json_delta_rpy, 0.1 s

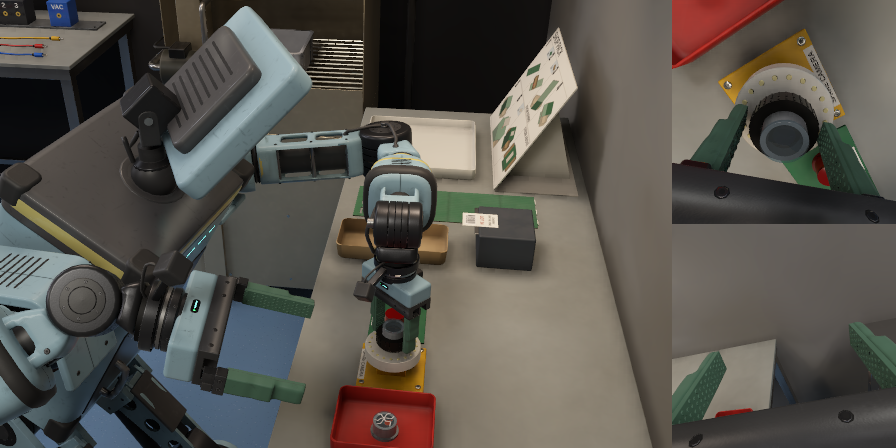R 490 -327 380, 92 29 -25, 28 -96 -6, 110. L 484 83 76, 0 0 -100, -85 53 0, 63. Camera 731 -885 896, -29 80 -52, 94 33 -1

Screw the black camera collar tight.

{"left": {"rotation": {"roll": 0.0, "pitch": -0.1, "yaw": 0.5}, "grip": 0.24}}
